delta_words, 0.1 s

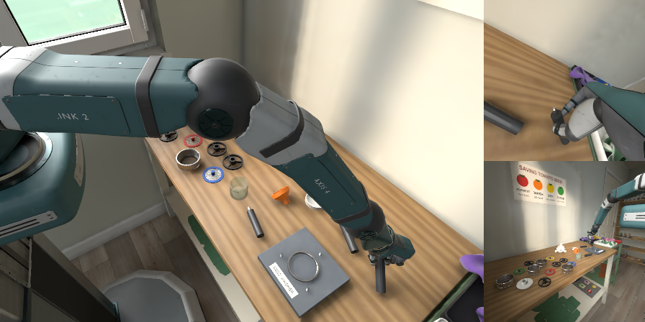R 339 659 298, 0 100 0, 100 0 -3, 8, tips 15 30 124, 15 62 125, 7 45 65. Camera 718, 0 72 69, 100 0 0

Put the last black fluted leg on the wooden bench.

R down 1 tipaway 0 close 8t501506499i501494499m500500500
